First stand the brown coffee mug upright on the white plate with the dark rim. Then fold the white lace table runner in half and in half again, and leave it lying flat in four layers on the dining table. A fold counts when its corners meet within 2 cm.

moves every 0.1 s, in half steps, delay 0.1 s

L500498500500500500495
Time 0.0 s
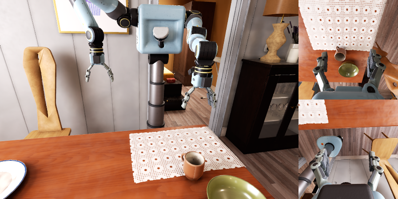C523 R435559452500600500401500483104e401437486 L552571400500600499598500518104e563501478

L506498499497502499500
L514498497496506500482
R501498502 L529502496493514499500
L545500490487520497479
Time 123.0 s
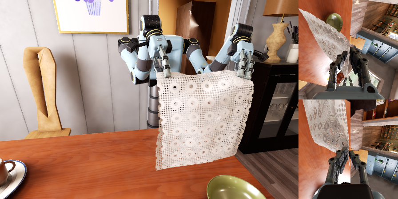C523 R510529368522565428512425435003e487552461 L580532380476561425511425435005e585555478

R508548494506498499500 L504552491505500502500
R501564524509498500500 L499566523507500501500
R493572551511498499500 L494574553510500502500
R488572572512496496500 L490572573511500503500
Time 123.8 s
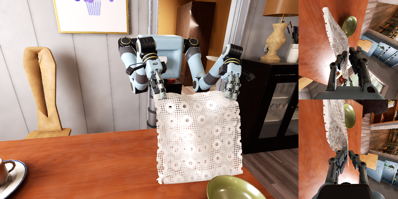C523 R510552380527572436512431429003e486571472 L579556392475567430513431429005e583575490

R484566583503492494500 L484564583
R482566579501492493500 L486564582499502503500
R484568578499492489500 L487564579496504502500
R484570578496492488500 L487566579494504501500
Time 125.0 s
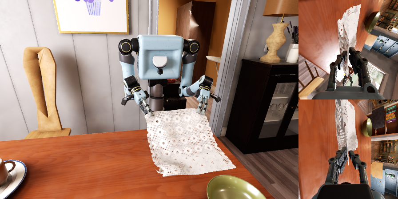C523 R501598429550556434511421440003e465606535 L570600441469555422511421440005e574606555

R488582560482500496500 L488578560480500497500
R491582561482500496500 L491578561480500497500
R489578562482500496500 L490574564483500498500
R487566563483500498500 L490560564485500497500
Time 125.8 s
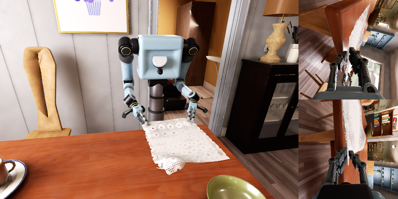C523 R497626453553538425508409459003e456596575 L566626465471538412507409459005e568596594

R500502504500500500500
R501500502
L499500498
hold
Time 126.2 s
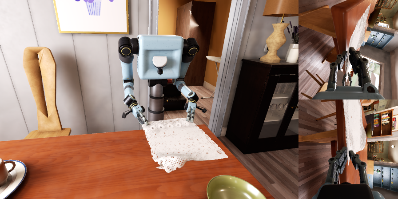C523 R497627455553538424507409460003e455595577 L566628468472537412507409459005e568595596

hold
hold
R502490490 L502490490
R504478478503500501500 L504478478503500501500
R507458458508500503500 L508460460508500503500
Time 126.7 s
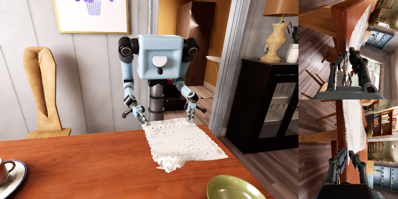C523 R497627455553538424507409460003e456596577 L566628468472537412507409459005e567596595

R509440444513500503500 L510442445513500503500
R510426441515500503500 L510428441514500502500
R509418444515500503500 L511422443515500503500
R510414445514500502500 L510418445515500503500
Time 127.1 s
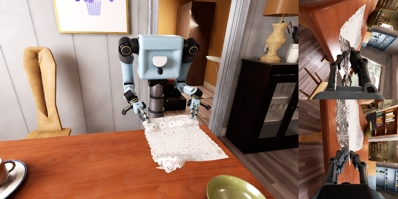C523 R499615445553544428509412453003e458601564 L567616457471543415508412453005e569601583

R510414445514500502500 L510418445513500503500
R509414444515500503500 L510418445513500503500
R512414444513502504500 L509418444513500503500
R513416443513502504500 L511418443514498502500
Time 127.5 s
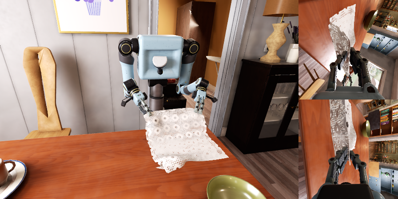C523 R500597433551553432510418444003e463606541 L569599446470551420510418444005e572606561

R513416442512502505500 L510420441513498500500
R512416440510502506500 L509420439512498501500
R512418440510504506500 L509422439511496499500
R513420439507506505500 L511422438508496498500
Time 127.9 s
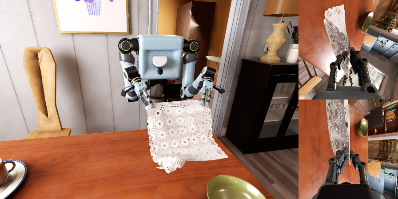C523 R503580421548560436511424437003e471602513 L572582433471559424511424437005e576603533

R514422436504506507500 L510424436505498497500
R515422434500508509500 L511424434
R515422434500508509500 L512426433502498499500
R514424432498508510500 L513428430
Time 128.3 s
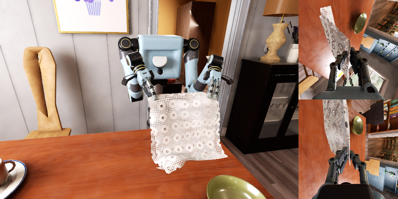C523 R505564407541565436512427433003e480590491 L574566419473563427511427433005e578593510

R513428430497510508500 L512430428
R515430429497510508500 L512430428499498498500
R514430427497508508500 L514432427
R513430426495508507500 L513432426496498497500
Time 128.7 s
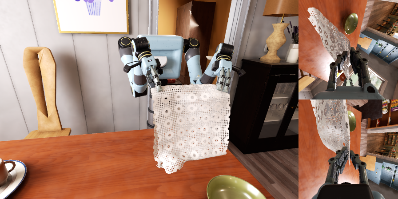C523 R507550394534567434512427432003e486575475 L576554406474564427511427432005e582579493

R515432425492508506500 L512434424493498499500
R517436424490508507500 L513438421493498499500
R516440422489508506500 L515444420493500499500
R514454423490506503500 L514456423490500498500
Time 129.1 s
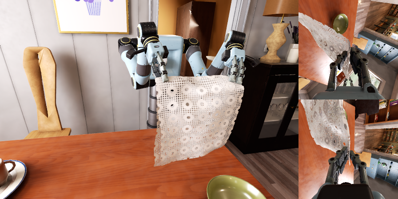C523 R511534376525567430512426434003e488558464 L579538388475563426511426434005e585563481

R513468430490504503500 L512470431
R509480448492504502500 L509482448493498499500
R507486469 L507488469
R503494487 L504496487
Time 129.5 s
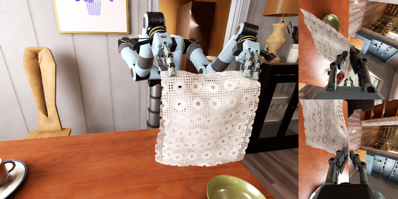C523 R513527362521564426512423437003e488546459 L581531374475560424511424436005e587550476

L501498497497500499500
hold
R500500500
hold
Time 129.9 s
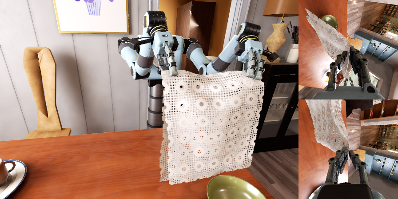C523 R513526359521563425511423438003e488544459 L582530371476559423511422438005e587549475

hold
hold
hold
hold
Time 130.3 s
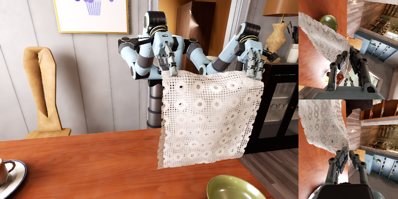C523 R514526359521563425511423438003e488544459 L582531371476559423511422438005e587549475

hold
hold
hold
hold
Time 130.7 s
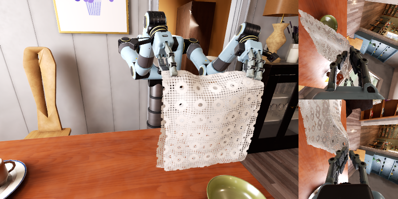C523 R514526359521563425511423438003e488544459 L582531371476559423511422438005e587549475

hold
hold
hold
hold
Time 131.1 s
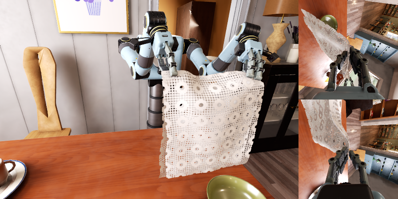C523 R514526359521563425511423438003e488544459 L582531371476559423511422438005e587549475

hold
hold
hold
hold
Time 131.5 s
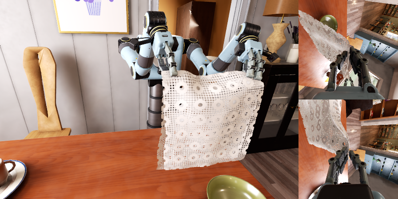C523 R514526359521563425511423438003e488544459 L582531371476559423511422438005e587549475

hold
hold
hold
hold
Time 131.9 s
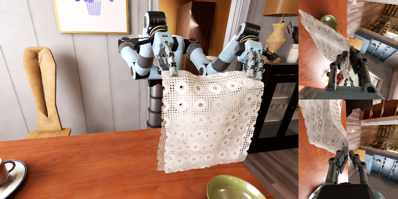C523 R514526359521563425511423438003e488544459 L582531371476559423511422438005e587549475

hold
hold
hold
hold
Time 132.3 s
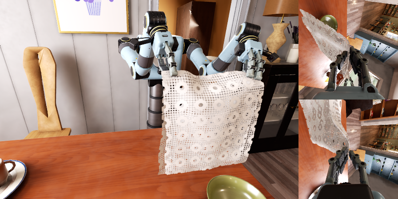C523 R514526359521563425511423438003e488544459 L582531371476559423511422438005e587549475

hold
hold
hold
hold
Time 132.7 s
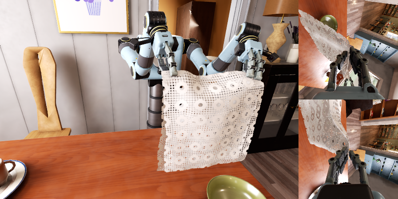C523 R514526359521563425511423438003e488544459 L582531371476559423511422438005e587549475

hold
hold
hold
hold
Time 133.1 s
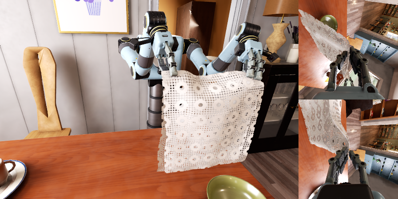C523 R514526359521563425511423438003e488544459 L582531371476559423511422438005e587549475

hold
hold
hold
R499508503 L500510500
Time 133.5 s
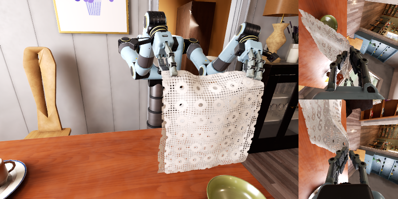C523 R514526359521563425511423438003e488544459 L582531371476559423511422438005e587549475

R499520503503500501500 L499526503503500501500
R499540507505500502500 L499550507505500502500
R498554517507500501500 L498564517507500501500
R493556542508498498500 L493564542508500503500
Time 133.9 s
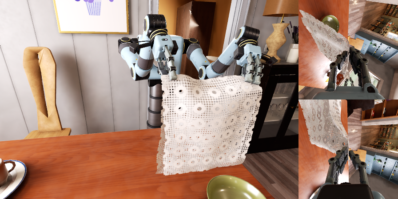C523 R513529359521564426511423437003e488547459 L582534372476559423511423437005e587552477

R486550564508496498500 L488552565508500503500
R484544578510494497500 L487544579510500502500
R485544580511494494500 L485540580510500502500
R486548577511494494500 L484544578508500503500
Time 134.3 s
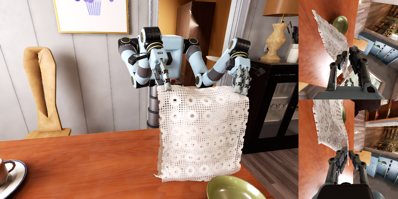C523 R512540369523567430512426433003e488560465 L581547381475563426512426433005e585566483

R484554574511494494500 L485548575507502501500
R484556574509492495500 L487552574507502501500
R485558571508492494500 L488554572507502501500
R486562568505494493500 L488556567
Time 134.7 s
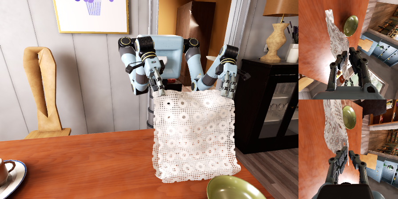C523 R509551385529570435512430430003e486574474 L578557397475566429512430430005e582578493

R487564565505494493500 L488556565501502502500
R487566563503492492500 L490560564
R487568563500492491500 L490562564499502503500
R487568561498492492500 L489562562496502502500
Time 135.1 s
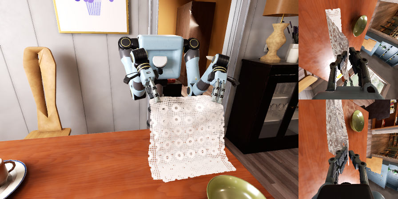C523 R506566401536570439512431428003e482587487 L575570413474567431513431429005e579590506

R488566560498492492500 L489562562496502502500
R488566560495492491500 L489562562494504501500
R488568560493494490500 L488564560491504500500
R488568560489496492500 L488564560488504502500
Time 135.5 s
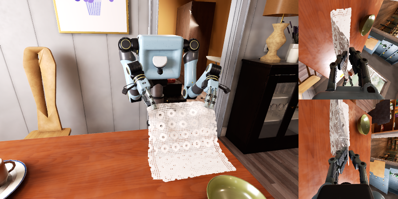C523 R504580414544566439512429431003e475598505 L573583426471564429512429431005e577600525

R487568558487496493500 L490562559488502502500
R487568558487496493500 L490564559487502500500
R487568557486496494500 L489564557483502498500
R488570556484498495500 L491566556483500498500
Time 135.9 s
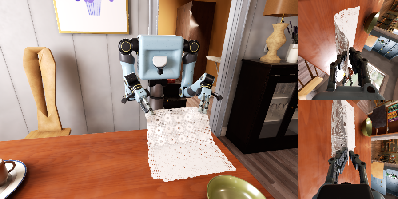C523 R502594426549559436511423438003e467605529 L571597438470557424511423437005e574606549

R490572555484498495500 L493566556485500497500
R491572552485500497500 L492568554485500497500
R490574550485500497500 L490570550483500498500
R490572555483500498500 L489568553483500498500
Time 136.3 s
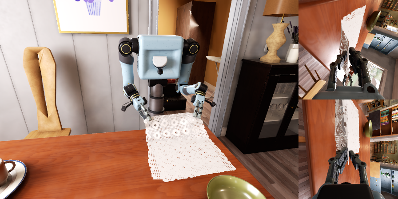C523 R500607436552550431510416446003e460604553 L569609449470550418509416446005e571604572

R489566557483500498500 L489562557485500497500
R489554557486502498500 L490550559487500497500
R489542553490502498500 L492540554490500498500
R493530542495500498500 L493526539493500499500
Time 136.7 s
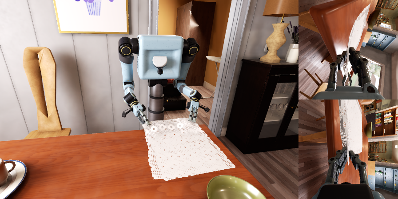C523 R498622448553541426508411456003e457599571 L567623460471540413507411456005e568598590

R495514525 L495516525
R499506512 L497506513
hold
R500500500500500500500
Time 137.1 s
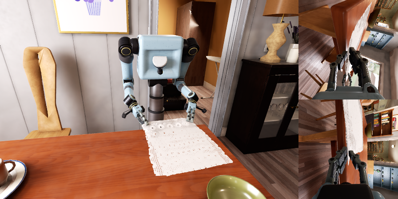C523 R497627455553538424507409460003e455595577 L566628468472537411507409460005e567595596

hold
hold
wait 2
R500500500 L499498498
hold
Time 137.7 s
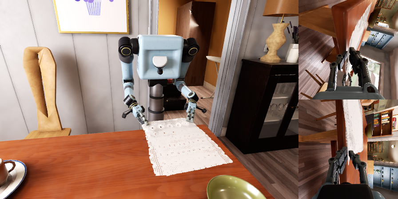C523 R497627455553538424507409460003e455595577 L566628468471537412507409460005e568595596

hold
L500500500
hold
R500500500500500500523 L500500500500500500520
hold
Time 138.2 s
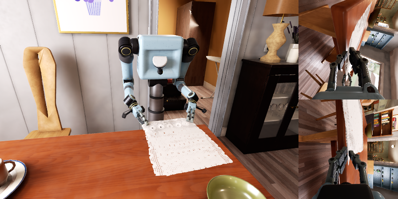C523 R497627455553538424507409460003e455595577 L566628468471537412507409460005e567595596

hold
hold
hold
hold
R500502500500500500521 L500502500500500500521
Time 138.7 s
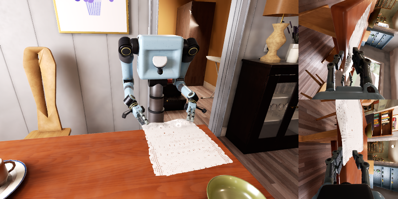C523 R497627455553538424507409460026e455595577 L566628468471537412507409460026e567595596

R500504500 L500504500
R493504499 L508504503
R478502498498502501500 L521502505499498498500
R454498494499506503500 L541498510501496497500
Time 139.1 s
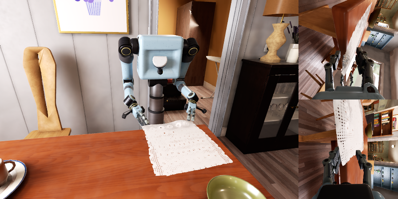C523 R497628455553538424507409460045e455595577 L566628468471537412507409460046e568596596

R427496490500510504500 L566494518501492497500
R423478486503512505486 L574480516503492496490
R436450481505512506500 L566456506504492495500
R464432469512510505475 L547438491510492497478
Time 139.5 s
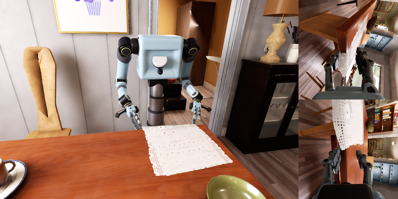C523 R484626454548539422507409459046e438594575 L578627471476538411507409459046e585593600

R489434452516506505500 L531432473515492499500
R510448432522502504489 L518442448518494500491
R526464415526498502500 L508460424523494501500
R537476406527494500493 L500476410526496502492
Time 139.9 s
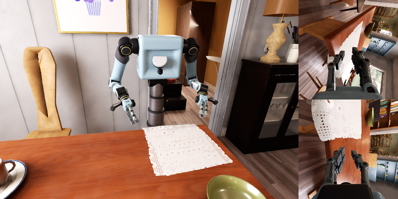C523 R480613445544549425508415449015e429597562 L585614465479547414508413451018e598594594

R541480405527494500500 L498480404526498502500
R542480406528494501492 L498480404526498502495
R543482410528494501500 L496480405526498502500
R550490413527496504500 L494486406526498502495
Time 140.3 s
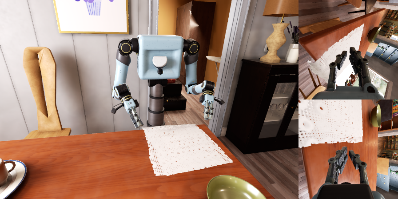C523 R488609424546563438511426433001e443604531 L585610446481562424510424436004e590605563

R557500419523500510500 L494494406525496501500
R566506423521504514500 L494504406526494498500
R568510427519506515500 L491512408527494495500
R568512427520508517500 L489516409528494492500
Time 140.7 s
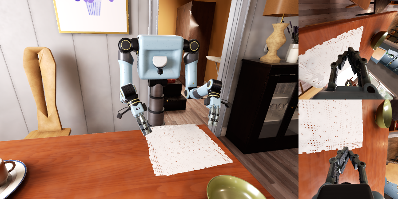C523 R499609406542576450514440421000e464600506 L584609425482575436513438423000e582602532

R568514427520508517500 L491518408528492492500
R570514426520508517500 L491520408526492493500
R567516425518506518500 L491522408525494492500
R557522432515506515500 L491526417521494493500
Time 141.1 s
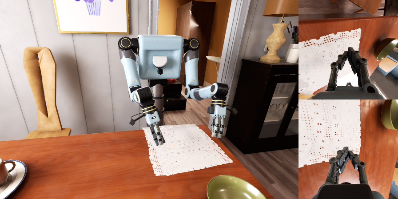C523 R511612392532586459515453413000e481587487 L582612408488586450514452413000e577591507

R542534442 L494534431512496496500
R528536458502502504500 L496536453
R515528472 L499528471
R506518486 L500516487
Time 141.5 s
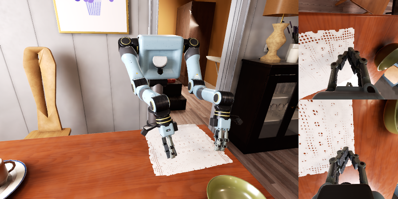C523 R523619377523592468516464408000e487570472 L580619391492592462515464408000e577576491

R500510496
L503504501
R497500499
hold
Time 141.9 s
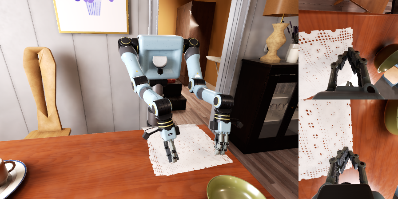C523 R524621375523592467516463408000e487568470 L580621389492592461515463408000e577575490

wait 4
R498500501
hold
hold
hold
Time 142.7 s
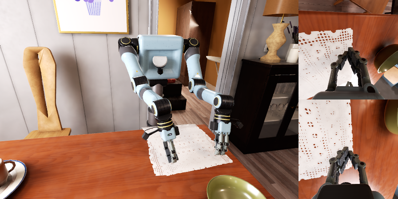C523 R523621375523591467515463408000e487568470 L580622389492592461515463409000e577576490

R495504498 L500506500
R489512497 L500516500
R487520497 L498522501
R490522498 L498524501
R496522500 L498520501
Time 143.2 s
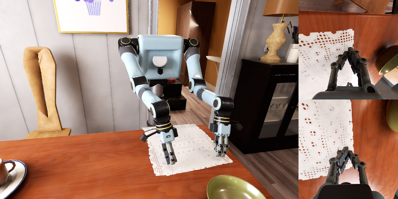C523 R522623374523591467515463408000e486568470 L580624389492592461515463409000e577576490

R499516498 L500516500
R501510502 L501510502
R499506503 L501506502
hold
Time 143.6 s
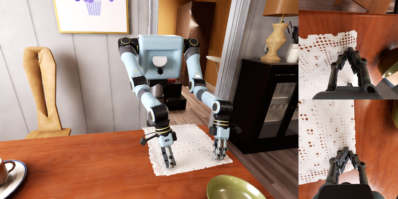C523 R521627374523591467515463408000e485567469 L580628389492592461515463409000e578576490

hold
R500500500
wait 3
R500502500
R500504500 L498504501
R496504500 L496504500
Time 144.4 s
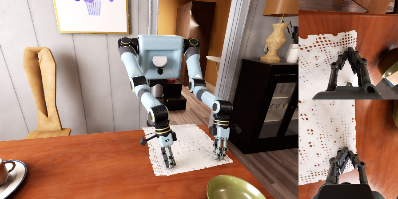C523 R521628374523591467515463408000e485567469 L580629389492592461515462409000e578576490

R490504498 L491504500
R486504498 L486504498
R480504497 L481504498
R480504497 L478504498
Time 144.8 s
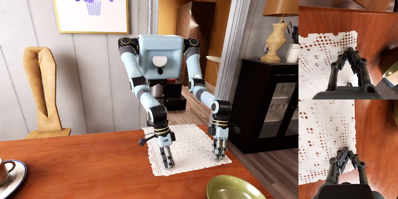C523 R520628374523591467515463409000e485568469 L579629388493592461515462409000e577575490

R480504497 L480504497
R487504497 L486504498
R493504499
hold
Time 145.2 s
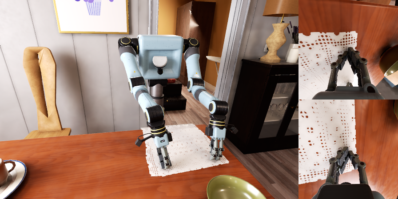C523 R516628373523591467515463409000e483569469 L575629388493592461515462409000e575575490

hold
hold
R507504501501500497500 L505504502
R518504504502498495500 L515504503
R536502508502496490500 L535504507
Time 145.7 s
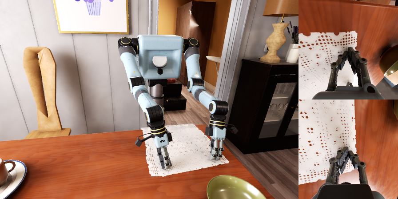C523 R516628373524591467515463409000e483569469 L575629388492592461515462409000e575575490

R551502512503494487500 L550504510
R561502513503494485500 L560504512
R561502513502494483500 L559506510
R557502513503494485500 L555506510
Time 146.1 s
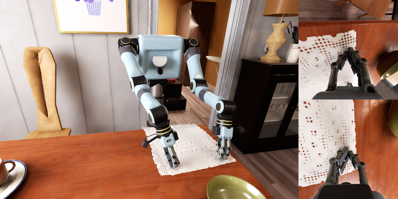C523 R527628375533589469515462409000e485567469 L586629390492592461515462409000e580576491

R549502513504494487500 L548506509
R539502509503494489500 L535506507
R523504506501496493500 L525506505
R511504503
